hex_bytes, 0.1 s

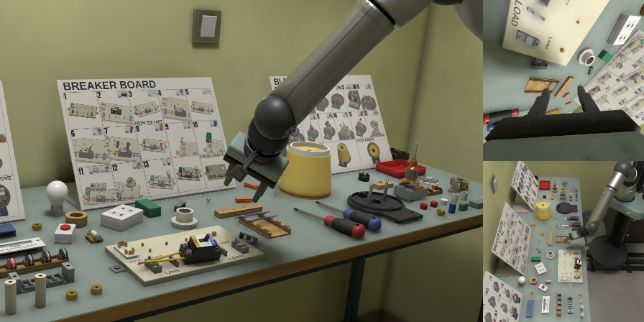R 36 384 1185, -19 78 59, -89 -39 22, 55. Camera 500, 2 27 96, 100 -9 0

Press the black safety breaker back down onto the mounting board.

85F8217D28608678977FC
